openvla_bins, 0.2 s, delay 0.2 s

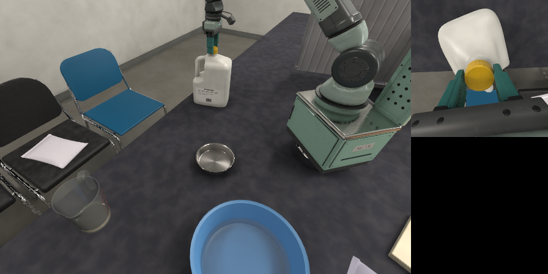R 33 -412 973, -1 74 68, -39 62 -68, 47. Camera 651, 0 -73 -69

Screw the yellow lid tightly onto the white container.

128 128 128 128 165 163 99
